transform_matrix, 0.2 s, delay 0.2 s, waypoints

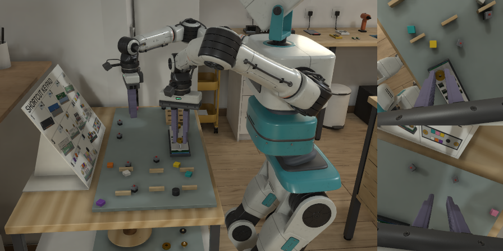R 554 -190 74, -1 0 -100, 19 -98 0, 31. L 386 45 75, 0 1 -100, 94 -33 0, 22. Base. Camera 460 1183 653, -8 -90 -42, -100 8 1
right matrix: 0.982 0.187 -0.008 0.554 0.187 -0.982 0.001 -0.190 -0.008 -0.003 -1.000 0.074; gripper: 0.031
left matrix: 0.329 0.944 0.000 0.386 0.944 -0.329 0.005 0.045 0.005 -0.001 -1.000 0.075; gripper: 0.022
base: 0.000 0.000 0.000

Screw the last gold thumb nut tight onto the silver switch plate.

right matrix: 0.782 0.623 -0.001 0.605 0.623 -0.782 -0.002 -0.212 -0.002 0.001 -1.000 0.062
left matrix: 0.289 0.957 0.003 0.387 0.957 -0.289 -0.005 0.043 -0.004 0.004 -1.000 0.070; gripper: 0.016
